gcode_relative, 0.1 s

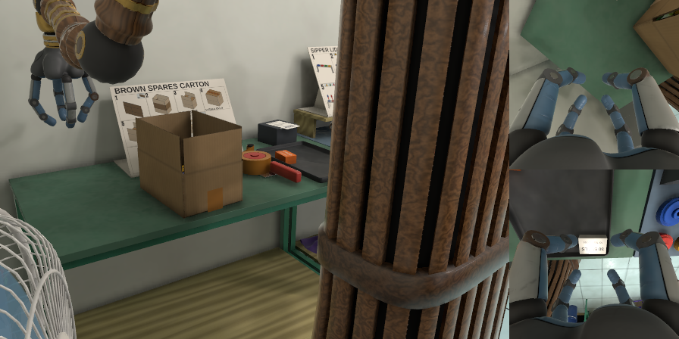R 443 -528 892, 0 0 -100, -79 -62 0, 90, tips 0 -55 179, 55 0 179, 0 55 179, -55 0 179. L 744 292 1034, 7 -2 -100, -9 -100 1, 50, tips 0 35 179, 35 0 179, 0 -35 179, -35 0 179. Base. Camera -439 622 1296, 73 -59 -33, -63 -78 1

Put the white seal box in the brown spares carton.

T1 G91 G1 X0.4 Y0.8 Z-11.4 A0.0 B0.1 C-0.3 S90.1
T2 G91 G1 X0.0 Y0.0 Z0.0 A0.0 B0.0 C0.0 S50.9
